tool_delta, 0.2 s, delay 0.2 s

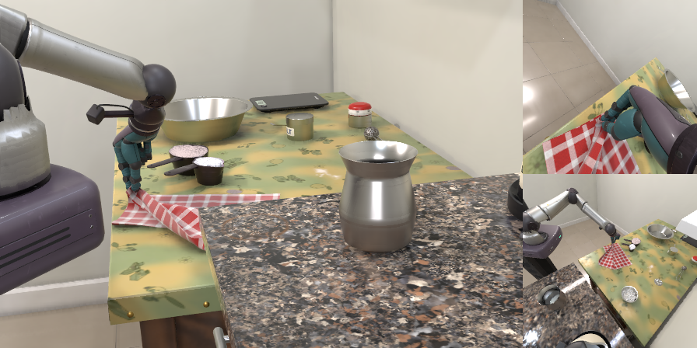R -273 436 1267, 0 100 0, -55 0 83, 0, tips 14 35 124, 22 44 123, 5 45 124, -10 43 56, -22 42 50. Camera 483, -1 32 95, 100 5 0

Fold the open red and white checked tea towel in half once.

R478541520500500500500t502513496i499496498m500495497r500500500l501499501
